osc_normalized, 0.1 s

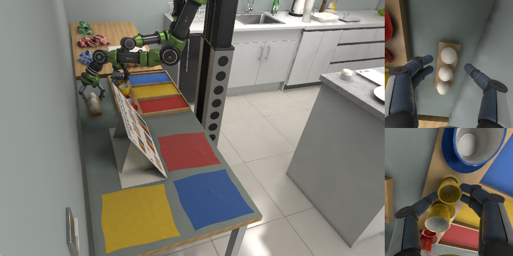R 437 -111 876, 0 0 -100, -84 -54 0, 39, tips 0 -28 145, 12 29 147, -12 28 146. L 597 103 898, 0 0 -100, 98 17 0, 59, tips 0 39 146, 12 -38 147, -12 -37 147. Base. Camera 504 1455 1685, -27 -76 -60, -96 28 8

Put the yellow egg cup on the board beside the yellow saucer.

[-0.001, -0.002, -0.013, 0.000, 0.000, 0.000, 0.62, 0.000, 0.000, 0.000, 0.000, 0.000, 0.000, 0.000, 0.000, 0.000, 0.000, 0.000, 0.000, 0.000, 0.000, 0.000, 0.05, 0.000, 0.000, 0.000, 0.000, 0.000, 0.000, 0.000, 0.000, 0.000, 0.000, 0.000, 0.000]
